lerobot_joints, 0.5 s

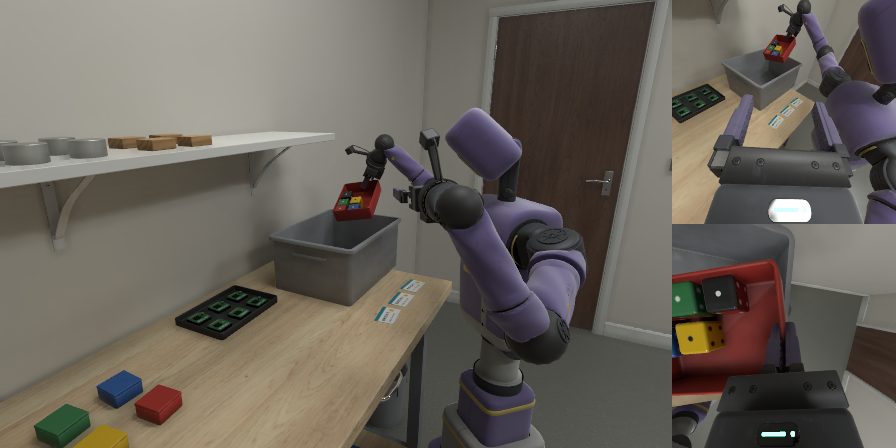R joints 95 107 -48 81 -120 104 -12, 159 -596 297, 20 -52 -83, -50 -78 37, 3. L joints 71 42 -16 101 -42 78 -25, 296 82 412, -16 -99 -7, -99 15 4, 68. Torso joints 404. Camera 638 738 561, -26 -92 -28, -96 27 -1
{"right_j1.pos": 94.6, "right_j2.pos": 106.5, "right_j3.pos": -48.2, "right_j4.pos": 81.2, "right_j5.pos": -120.4, "right_j6.pos": 103.8, "right_j7.pos": -12.0, "right_grip.pos": 5, "left_j1.pos": 71.4, "left_j2.pos": 42.5, "left_j3.pos": -16.3, "left_j4.pos": 101.5, "left_j5.pos": -42.1, "left_j6.pos": 77.7, "left_j7.pos": -24.5, "left_grip.pos": 100, "t1.pos": 403.9}

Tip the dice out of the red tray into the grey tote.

{"right_j1.pos": 81.1, "right_j2.pos": 96.3, "right_j3.pos": -34.8, "right_j4.pos": 83.8, "right_j5.pos": -140.4, "right_j6.pos": 115.5, "right_j7.pos": -19.6, "right_grip.pos": 0, "left_j1.pos": 72.0, "left_j2.pos": 42.4, "left_j3.pos": -16.4, "left_j4.pos": 101.3, "left_j5.pos": -42.0, "left_j6.pos": 77.7, "left_j7.pos": -24.1, "left_grip.pos": 100, "t1.pos": 401.5}
